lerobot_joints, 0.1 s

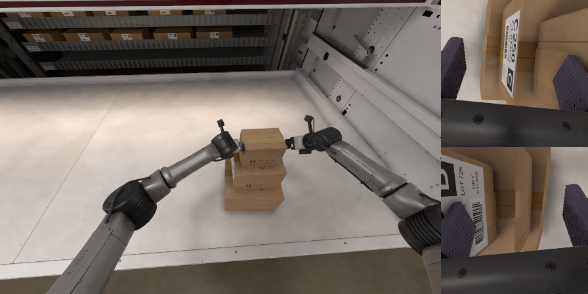R joints 69 46 -74 72 -104 49 16, 708 -330 449, 54 25 -80, 19 -97 -17, 92. L joints 66 6 -70 67 -144 69 61, 691 -40 445, 57 -15 -81, -3 -99 16, 93. Torso joints 433. Base. Head 0 50. Camera 237 0 1000, 64 0 -77, 0 -100 0
{"right_j1.pos": 68.6, "right_j2.pos": 45.6, "right_j3.pos": -73.8, "right_j4.pos": 72.0, "right_j5.pos": -103.8, "right_j6.pos": 49.4, "right_j7.pos": 16.4, "right_grip.pos": 98, "left_j1.pos": 65.9, "left_j2.pos": 5.5, "left_j3.pos": -70.5, "left_j4.pos": 67.2, "left_j5.pos": -143.8, "left_j6.pos": 68.5, "left_j7.pos": 61.4, "left_grip.pos": 99, "t1.pos": 432.7, "forward.pos": 0.0, "left.pos": 0.0, "turn_left.pos": 0.0, "pan.pos": -0.1, "tilt.pos": 50.3}

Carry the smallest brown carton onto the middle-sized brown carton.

{"right_j1.pos": 68.4, "right_j2.pos": 45.9, "right_j3.pos": -73.3, "right_j4.pos": 70.4, "right_j5.pos": -102.1, "right_j6.pos": 49.2, "right_j7.pos": 13.3, "right_grip.pos": 100, "left_j1.pos": 65.5, "left_j2.pos": 7.8, "left_j3.pos": -70.4, "left_j4.pos": 70.0, "left_j5.pos": -143.4, "left_j6.pos": 69.0, "left_j7.pos": 61.3, "left_grip.pos": 100, "t1.pos": 432.4, "forward.pos": 0.0, "left.pos": 0.1, "turn_left.pos": 0.0, "pan.pos": 0.1, "tilt.pos": 50.4}
